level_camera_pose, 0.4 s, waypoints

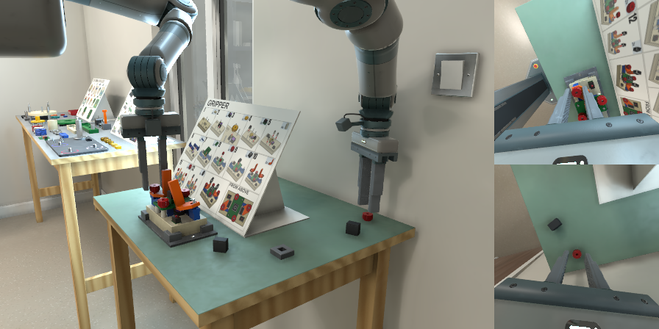R 288 325 863, 0 100 0, -20 0 98, 40. L -222 277 875, 0 100 -1, 92 0 39, 30. Base. Camera 367, 0 25 97, 100 0 0
R572581466500600500480500598040 L445569469500600499592500539030 B500500500

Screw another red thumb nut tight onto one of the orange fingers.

L444569469500600500521500598030
